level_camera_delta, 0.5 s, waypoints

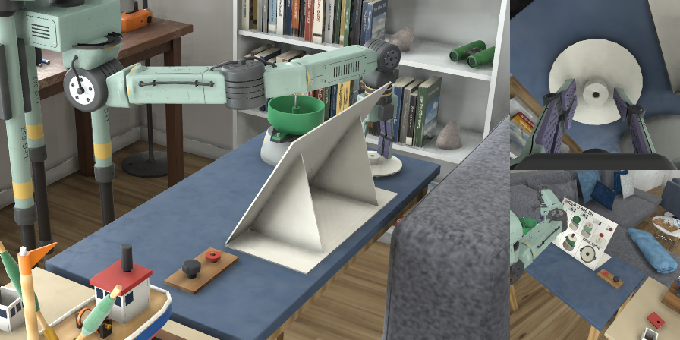R 301 823 1909, 0 100 0, -88 0 -47, 54. Base. Camera 862, 1 42 91, 100 -1 0

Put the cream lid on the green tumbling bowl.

R500508500500500500460 B500500500
